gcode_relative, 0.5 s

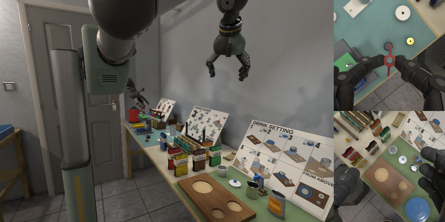R 414 -423 1322, 45 45 -77, 71 -71 0, 79, tips 0 -49 145, 23 47 146, 0 47 147, -23 48 147. L 354 433 1083, 39 -31 -87, -68 -73 -5, 8, tips 0 14 144, 23 -79 145, 0 -12 145, -23 -78 145. Base. Camera -33 -860 1296, 42 89 -19, 90 -43 -1

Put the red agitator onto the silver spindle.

T1 G91 G1 X0.0 Y-0.4 Z-0.1 A0.0 B0.0 C0.0 S79.3
T2 G91 G1 X16.8 Y111.2 Z48.8 A-0.5 B0.5 C5.7 S0.0
